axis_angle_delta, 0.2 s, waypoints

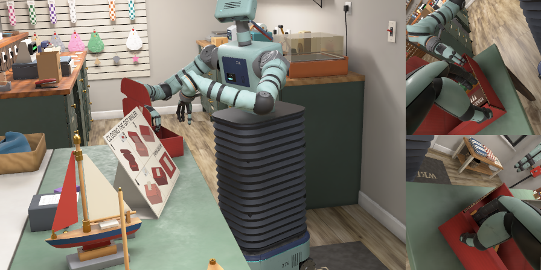R 498 -127 68, 0 0 -100, -13 99 0, 9, tips 14 26 104, 18 48 106, 4 46 105. L 481 117 153, -1 0 -100, 6 100 0, 48, tips 13 -9 105, 18 -70 106, 4 -69 105. Base. Camera 1565 1934 664, -52 -81 -26, -83 55 -4

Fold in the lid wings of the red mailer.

right position: 0.0 0.0 0.0; rotation: -0.01 0.05 1.00 0.1; gripper: 0.0; thumb: -0.4 1.0 -0.3; index: 0.0 -0.9 -0.3; middle: 0.0 -0.2 -0.1
left position: 3.1 -0.9 -3.0; rotation: 0.00 -0.14 -0.99 3.1; thumb: 0.0 0.0 0.0; index: 0.0 -0.1 0.0; middle: 0.0 0.0 0.0
base: 0.0 0.0 0.0
